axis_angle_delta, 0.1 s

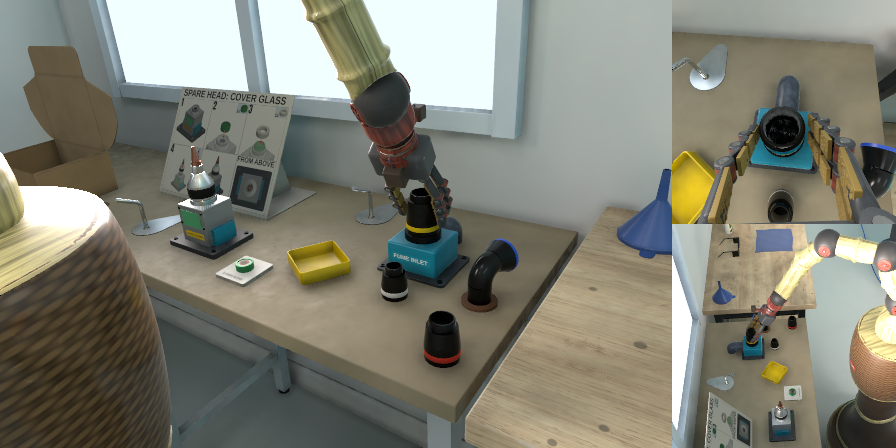R 616 -337 121, 54 -5 -84, -9 -100 1, 65. Base. Camera -232 -583 515, 81 40 -43, 41 -91 -8

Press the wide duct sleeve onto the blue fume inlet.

position: -0.2 0.1 -0.2; rotation: 0.59 0.51 -0.63 0.5; gripper: 8.4
base: 0.0 0.0 0.0
